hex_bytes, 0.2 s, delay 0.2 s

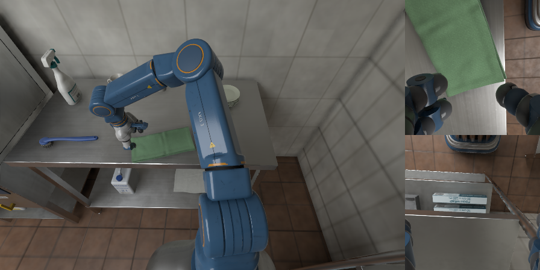R 399 535 -70, 0 100 0, 2 0 100, 115, tips 0 -72 116, 15 70 117, -15 70 117. L -268 598 460, 10 98 16, -7 17 -98, 44, tips 0 34 116, 15 -33 117, -15 -32 118. Camera 1636, 0 79 62, 100 0 0

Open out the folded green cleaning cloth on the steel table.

8008008008008008000008008008008008008008008008008217F77F17E17F07E39DC800800800800800800800800800
